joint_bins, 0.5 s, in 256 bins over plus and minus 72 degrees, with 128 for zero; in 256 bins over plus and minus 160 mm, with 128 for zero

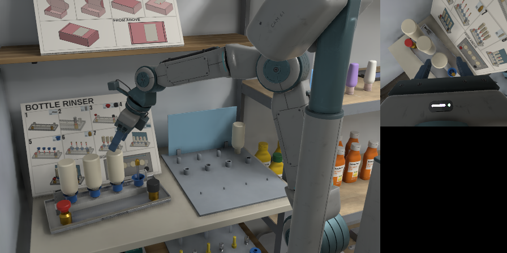R joints -10 15 30 94 3 44 -22, 509 358 196, 27 42 -87, 84 -54 1, 64. Torso joints 329. Base. Camera -456 497 633, 87 -33 -38, -35 -94 0

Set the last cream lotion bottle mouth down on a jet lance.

137 117 117 134 127 129 143 148 128 128 128 128
